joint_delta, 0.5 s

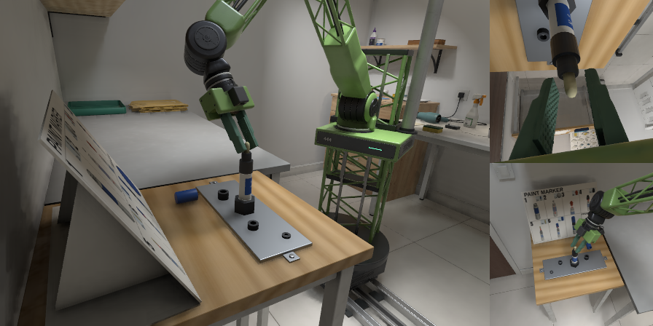R joints 4 42 91 41 57 60, 923 69 954, 0 56 -83, -100 1 0, 30. Torso joints 580. Base. Camera 1392 436 1139, -73 -59 -34, -63 77 3

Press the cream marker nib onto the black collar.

R420480487116424827470 B500500500
